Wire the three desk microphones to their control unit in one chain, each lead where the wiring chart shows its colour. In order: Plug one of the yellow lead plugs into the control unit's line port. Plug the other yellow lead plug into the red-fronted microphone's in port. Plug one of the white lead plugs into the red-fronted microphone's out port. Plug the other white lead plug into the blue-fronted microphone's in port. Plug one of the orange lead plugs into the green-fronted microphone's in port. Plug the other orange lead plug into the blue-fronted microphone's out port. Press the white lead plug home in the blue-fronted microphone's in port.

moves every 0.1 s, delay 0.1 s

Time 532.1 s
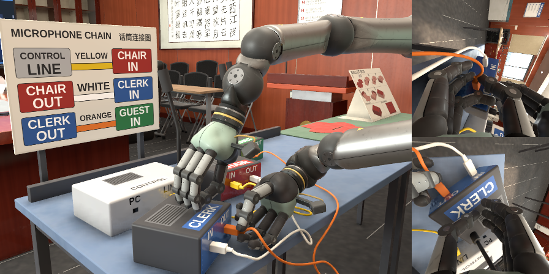C513 R492562409461587469436451442003t500490644i523510647m500510647r477510647e573487482 L513573405431531434477405479007t500505641i523477647m500481648r477519612e611522384

Lt500506503m500490500
Lt500500501m500493500
Lm500496500
Lt500497500m500499499
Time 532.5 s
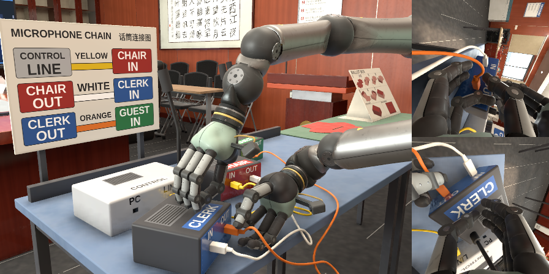C513 R492562409461587469436451442003t500490644i523510647m500510647r477510647e573487482 L513573406431531434477405479023t500512645i523477647m500471647r477519612e611522384

hold
hold
L505498507
L509497515
L513495520501501500500
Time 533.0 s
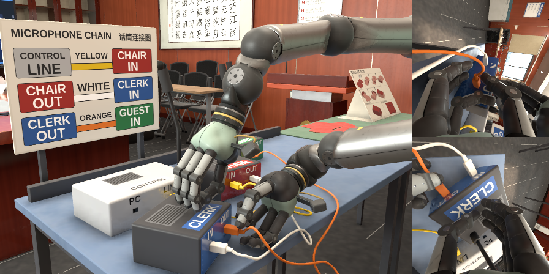C513 R492562409461587469436451442003t500490644i523510647m500510647r477510647e573487482 L514573406431531434477405479021t500509645i523477647m500471647r477519612e611522384

L514493519503503499500
L512489511508507498500
L509487501511510498500
L507486494512511498500
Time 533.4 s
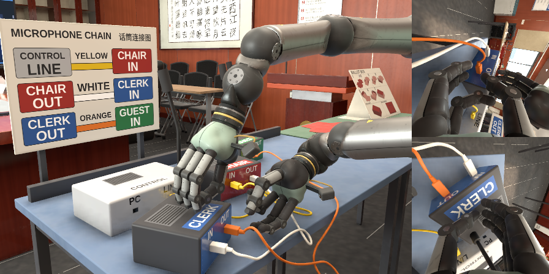C513 R492562409461587469436451442002t500490644i523510647m500510647r477510647e573487482 L519569414427538442474407473021t500509645i523477647m500470647r477519612e612524381

L507486494513511497500
L507486495513511497500
Rt500484505 L507486496512511498500
L507485496513512498500
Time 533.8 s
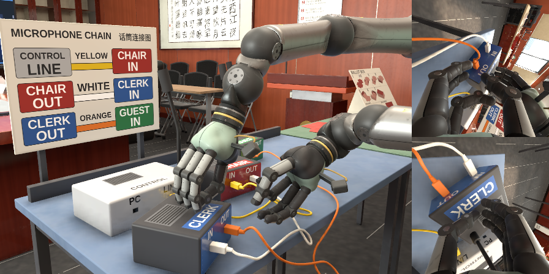C513 R492562409461587469436451442003t500490644i523510647m500510647r477510647e573487482 L522564413421550463464415461021t500509645i523477647m500470647r477519612e619526364

L507484495513512497500e528524480
L506486493513510497500
L504488491513509497500
L500493484514506496500
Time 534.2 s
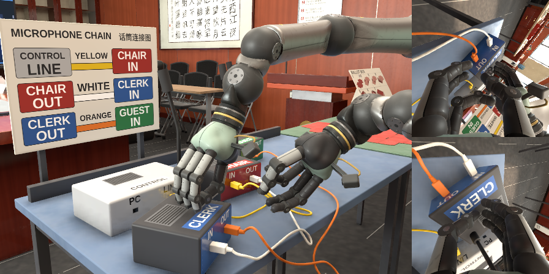C513 R492562409461587469436451442003t500490644i523510647m500510647r477510647e573487482 L525558411420558487454426452021t500509645i523477647m500470647r477519612e630536355

L497498478515503494500
L495501474516501493500
L495501473516500493500
L494501473516499493500
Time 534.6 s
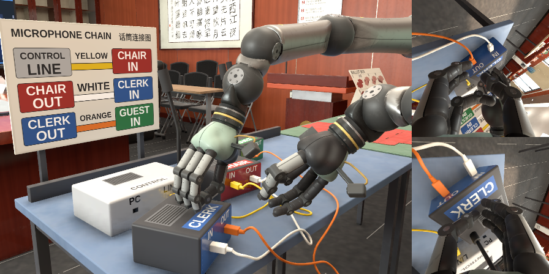C513 R492562409461587469436451442003t500490644i523510647m500510647r477510647e573487482 L524557401425566505445443439021t500509645i523477647m500470647r477519612e636544358

L492501474515499493500
L491501474515500493500
L492501474516500493500
L493501475516500493500
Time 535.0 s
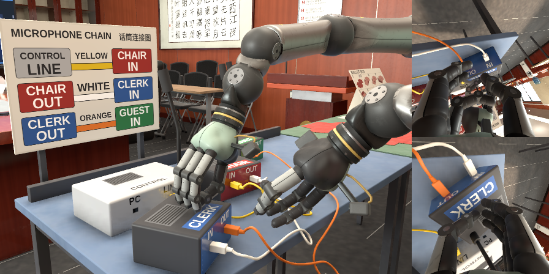C513 R492562409461587469436451442003t500490644i523510647m500510647r477510647e573487482 L520558390432571521441465428021t500509645i523477647m500470647r477519612e634542358

L492503477515500493500
L490509484512500495500
L487515492508500496500
L486521501504500498500
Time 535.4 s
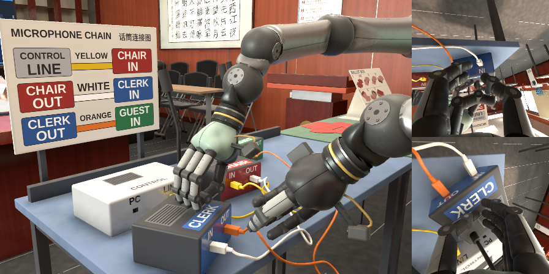C513 R492562409461587469436451442003t500490644i523510647m500510647r477510647e573486482 L517561382439571536438486423021t500509645i523477647m500470647r477519612e630536356

L485522507
L488521508
L491514507
L496507504
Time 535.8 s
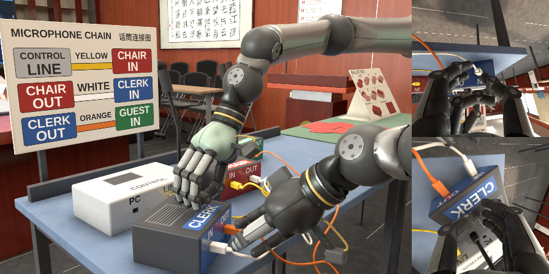C513 R492562409461587469436451442003t500490644i523510647m500510647r477510647e573486482 L511569384440571538438488423021t500509645i523477647m500470647r477519612e627534359

hold
L501500500500500500500
hold
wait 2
L498502502
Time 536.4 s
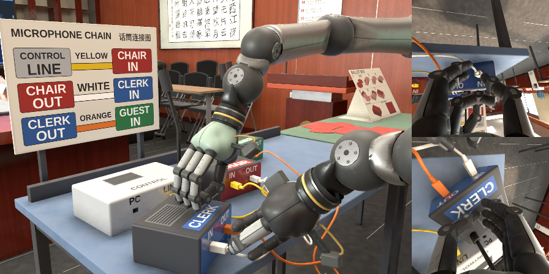C513 R492562409461587469436451442003t500490644i523510647m500510647r477510647e573486482 L510571385440570537438488422021t500509645i523477647m500470647r477519612e627534360

L495505504
L495506505
L495505506
L495505505
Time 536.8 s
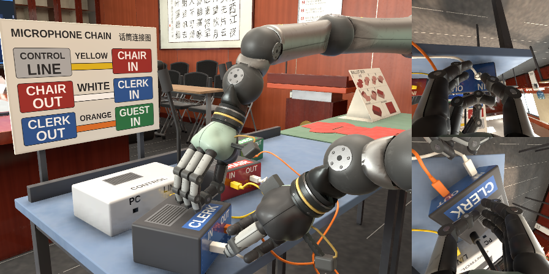C513 R492562409461587469436451442003t500490644i523510647m500510647r477510647e573486482 L508573387440571537438488422021t500509645i523477647m500470647r477519612e626534361

L496504503
L498502502
L499501501
hold
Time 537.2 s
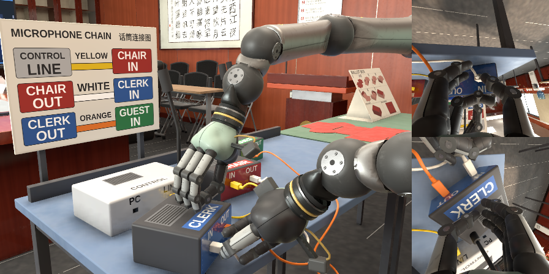C513 R492562409461587469436451442003t500490644i523510647m500510647r477510647e573486482 L507574388440571537438488422021t500509645i523477647m500470647r477519612e624533362

hold
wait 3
L500501501
hold
hold
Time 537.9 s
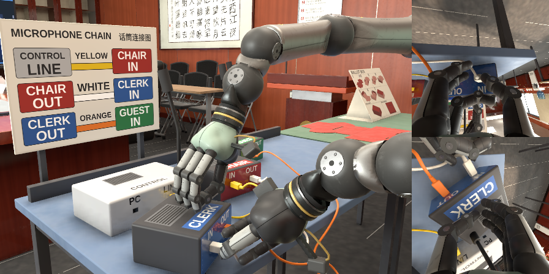C513 R492562409461587469436451442003t500490644i523510647m500510647r477510647e573486482 L507575388440571537438488422021t500509645i523477647m500470647r477519612e624533362

L501500501t500501501
hold
Lm500508501
Lt500484490
Lt500487492m500509501
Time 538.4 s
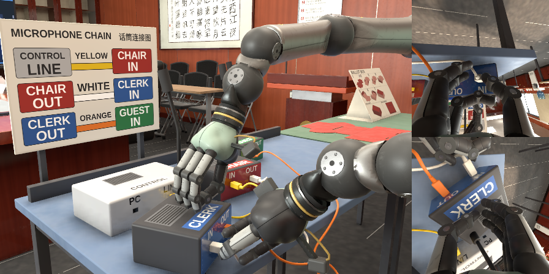C513 R492562409461587469436451442003t500490644i523510647m500510647r477510647e573486482 L507575388440571537438488422021t500510645i523478647m500472647r477519612e624533362

Rt500485505 L500500501t500484490m500510500
Lt500487490m500511499
L500500502500500500500t500487491m500510499
Lt500487493m500513497
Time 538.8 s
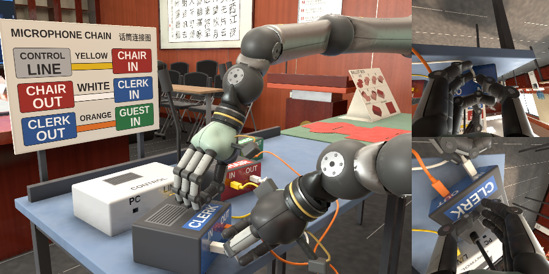C513 R492562409461587469436451442003t500490644i523510647m500510647r477510647e573486482 L507575387440571537438488422003t500500639i523477647m500480648r477519612e624533362

Lt500488495
Lt500490497
Lt500491498
Lt500493499
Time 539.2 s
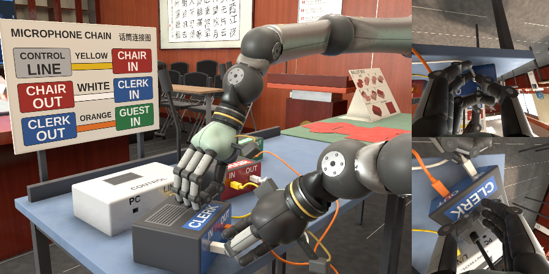C513 R492562409461587469436451442003t500490644i523510647m500510647r477510647e573486482 L507575387440571537439488422001t500499640i523476647m500480649r477519612e625533362

Lt500496499
hold
hold
L498500503
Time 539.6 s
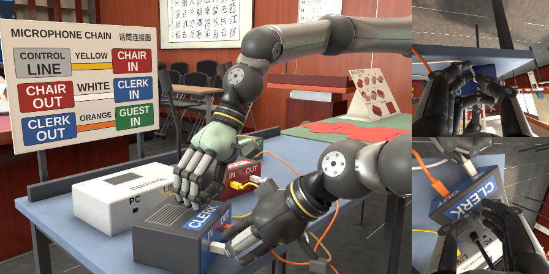C513 R492562409461587469436451442003t500490644i523510647m500510647r477510647e573486482 L507575387440571537439488422001t500499642i523476647m500480649r477519612e625534362

L497500502
L496500501
L496499502
L495499503
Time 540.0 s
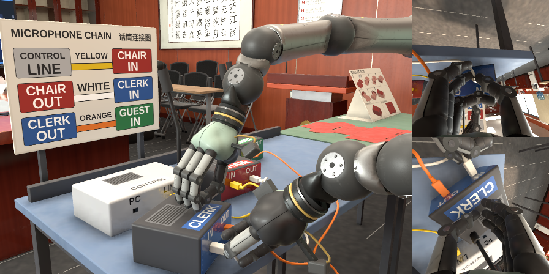C513 R492562409461587469436451442003t500490644i523510647m500510647r477510647e573487482 L506575387440571537438488422001t500499642i523477647m500480649r477519612e624533362

L494498503
L493498504
L493498505
hold
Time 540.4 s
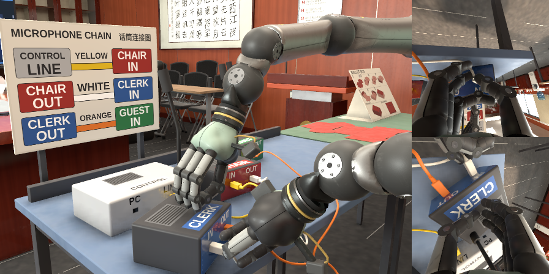C513 R492562409461587470436451442003t500490644i523510647m500510647r477510647e573487482 L506575386440571537438488422001t500498641i523476647m500480649r477519612e623531363

L494498505
R503509500500500499500
hold
L494498506
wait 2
L495497505
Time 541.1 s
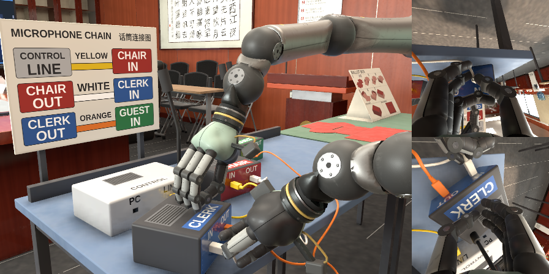C513 R492562409461587470435451442003t500490644i523510647m500510647r477510647e573487482 L505575386440571537438488422000t500497641i523476647m500479649r477519612e623531363

hold
L497498504
L498498503
L498498502e499502504
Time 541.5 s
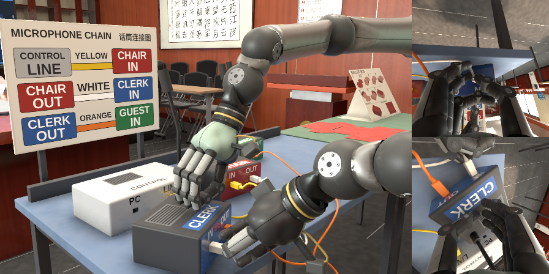C513 R492562409461587469435451442003t500490644i523510647m500510647r477510647e573487482 L506575386440571537438488422001t500498641i523476647m500479649r477519612e623531362

L499499502
R503509501
hold
hold
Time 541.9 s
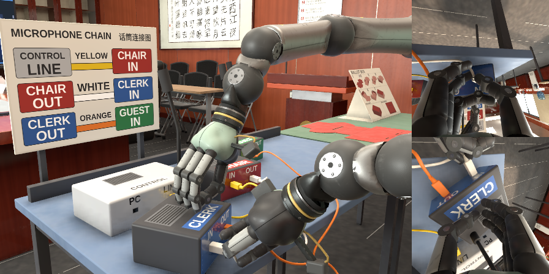C513 R492562409461587469435451442003t500490644i523510647m500510647r477510647e573487482 L506575386440571537438488422001t500498641i523476647m500480649r477519612e623532363

Lt500508502m500489500
Lt500513503
Lt500516504m500489500
Lt500514503m500496500
L500499500t500505501m500501499
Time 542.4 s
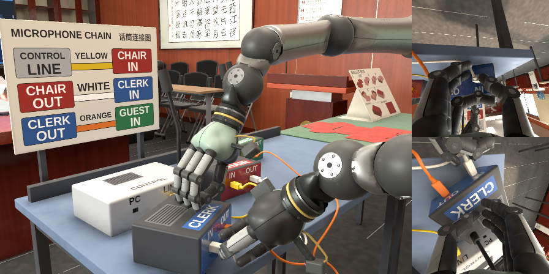C513 R492562409461587469435451442003t500490644i523510647m500510647r477510647e573487482 L505575387440571537438488422020t500508643i523476647m500470649r477519612e623532363

Lt500500501m500502498
Lt500498500
Lt500499500
hold
Lm500499499
Lt500501500
hold
R503507500 L501498500
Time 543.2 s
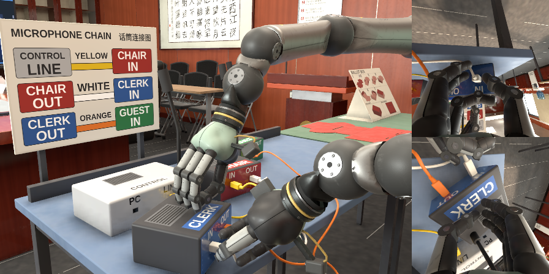C513 R492562409461587469435451442003t500490644i523510647m500510647r477510647e573487482 L505574386440571537438488422024t500512645i523476647m500471647r477519612e623532363

R504500501 L505494498
R505491501 L510488496
R506480499t500486504 L515481494
R506472497t500491502 L519475493
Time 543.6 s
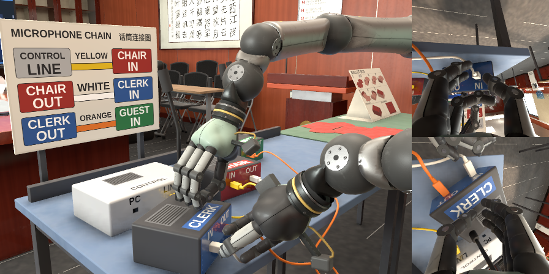C513 R492560409462587470435451442011t500481648i523510647m500510647r477510647e573485483 L508571385440571537438488422025t500513645i523476647m500470647r477519612e625533362

R505470496t500506498 L518473494
R506472495t500511497 L515472494
R505475495t500511497 L512472496
R505481497 L510474497
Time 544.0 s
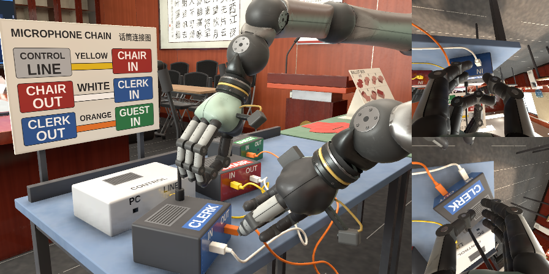C513 R494547406462587470435451442009t500483647i523510647m500510647r477510647e573479482 L515559382439570537438488422025t500513645i523477647m500470647r477519612e628534357

R503488499 L508478497
Rt500502499 L506484498e498489491
L504491500e499491493
hold
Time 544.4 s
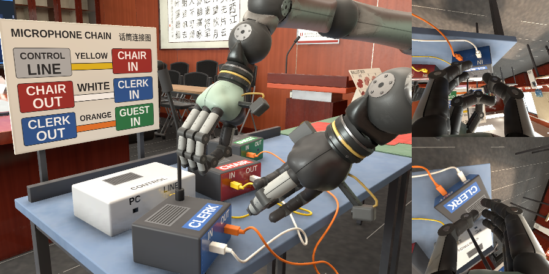C513 R494543405462587470435451442004t500488645i523510647m500510647r477510647e574476480 L517551380440571537438488422025t500513645i523477647m500470647r477519612e628531354

hold
hold
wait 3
R502499502 L502498501
R502499503
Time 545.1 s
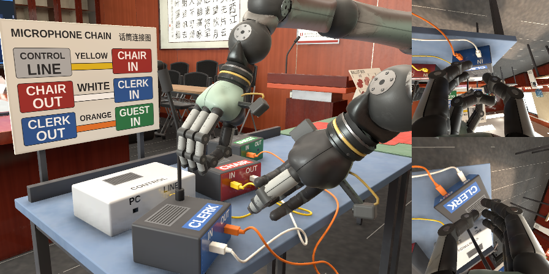C513 R494543405462587470435451442004t500488645i523510647m500510647r477510647e574476480 L518551380440571537438488422025t500513645i523477647m500470647r477519612e628530353

hold
hold
hold
R507493500t500497500i500503500m500503500r500503500
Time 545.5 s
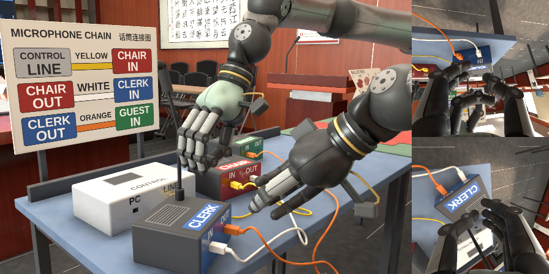C513 R494543406462587470435451442004t500488645i523510647m500510647r477510647e574476481 L518551380440571537438488422025t500513645i523477647m500470647r477519612e628530353

R512486498t500493500i500507500m500506500r500507500
R515480498t500490500i500510500m500509500r500510500e501487502
R516479499t500489500i500511500m500511500r500511500
R516478499t500488500i500511500m500512500r500511500
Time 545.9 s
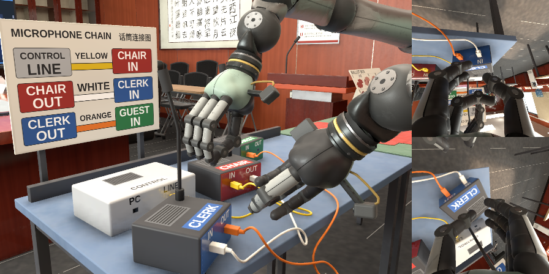C513 R499537404462587470435451442017t500482645i523517647m500517647r477517647e574473483 L518551380440571537438488422025t500513645i523477647m500470647r477519612e628530353

R516479499t500488500i500512500m500512500r500512500
R515481499t500487500i500512500m500512500r500512500
R513486499t500487500i500512500m500512500r500512500
R508492500t500488500i500511500m500512500r500511500
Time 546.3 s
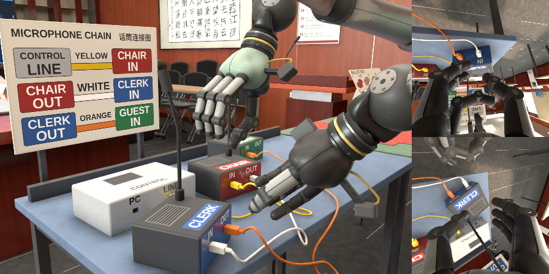C513 R505529403462587470435451442046t500468645i523531647m500531647r477531647e574467486 L518551380440571537438488422025t500513645i523477647m500470647r477519612e628530353

Rt500488500i500512500m500512500r500512500
Rt500488500i500511500m500511500r500511500
hold
hold
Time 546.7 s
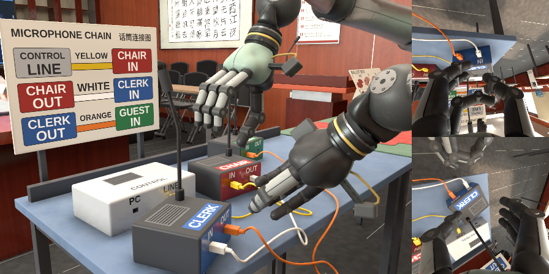C513 R506528403462587470435451442073t500454645i523545647m500545647r477545647e574466487 L518551380440571537438488422025t500513645i523477647m500470647r477519612e628530353

hold
hold
hold
hold
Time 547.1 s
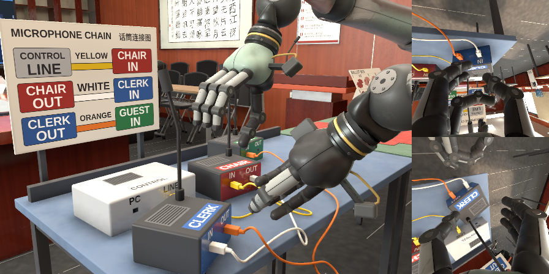C513 R506528403462587470435451442078t500451645i523547647m500547647r477547647e574466487 L518551380440571537438488422025t500513645i523477647m500470647r477519612e628530353

hold
hold
hold
hold
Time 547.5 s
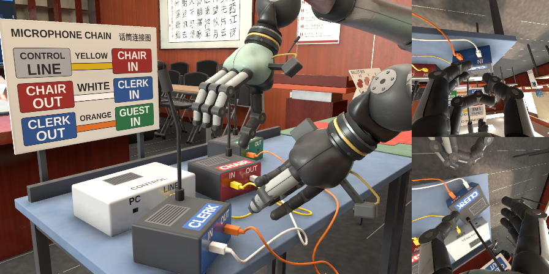C513 R506528403462587470435451442078t500451645i523547647m500547647r477547647e574466487 L518551380440571537438488422025t500513645i523477647m500470647r477519612e628530353

done
